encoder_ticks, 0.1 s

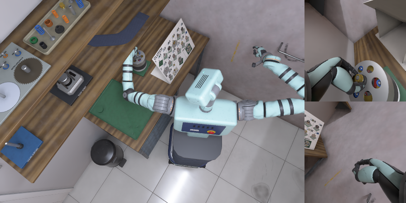R joints 44 109 -26 132 88 -59 71, 439 -316 1163, 26 2 -97, 96 9 26, 0, tips 28 65 80, 24 92 102, 4 34 54. L joints 21 54 14 90 83 -96 25, 499 500 986, 0 0 -100, -100 3 0, 14, tips 13 -21 104, 13 -58 105, 5 -37 62. Torso joints 288. Base. Camera -359 153 2351, 33 12 -93, 12 -99 -8
2554,3284,1749,3554,3050,1374,2856,0,28,65,80,24,92,102,4,34,54,2286,2665,2205,3074,2992,960,2335,14,13,-21,104,13,-58,105,5,-37,62,288,0,0,2048

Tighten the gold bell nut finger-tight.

2555,3286,1750,3553,3052,1374,2855,0,28,65,79,24,91,102,4,34,54,2290,2653,2159,3150,2829,882,2712,14,13,-21,104,13,-58,105,5,-37,62,287,0,0,2048
